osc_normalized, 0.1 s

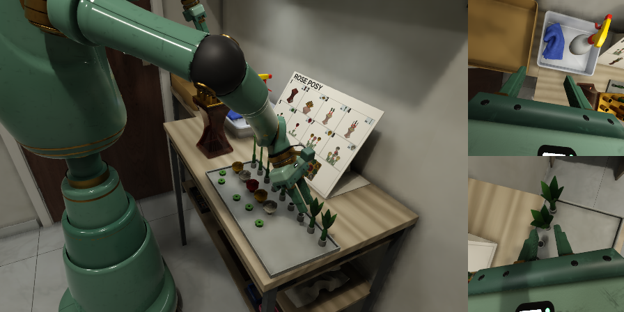R 452 -515 889, 22 -53 -82, -92 -39 1, 30. L 566 261 1162, 38 -4 -93, -12 -99 0, 70. Base. Camera -7 -906 1393, 45 72 -53, 85 -52 1

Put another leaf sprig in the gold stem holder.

[0.000, 0.000, 0.000, 0.000, 0.000, 0.000, 0.46, 0.000, 0.000, 0.000, 0.000, 0.000, 0.000, -0.28, 0.000, 0.000, 0.000]
